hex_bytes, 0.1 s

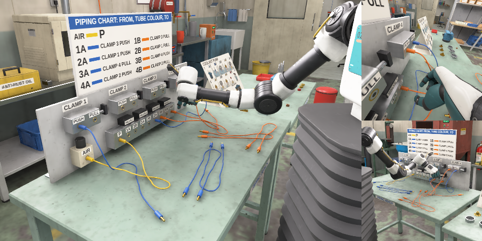R 10 424 1210, -37 88 29, 61 0 79, 14, tips 15 27 125, 15 67 125, 6 44 74, -10 40 66, -21 39 60. Base. Camera 528, 0 38 92, 100 -1 0

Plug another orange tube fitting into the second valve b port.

7817F37B080D7FB7E7DBA800800800800800800800800800800800800800800800800800800
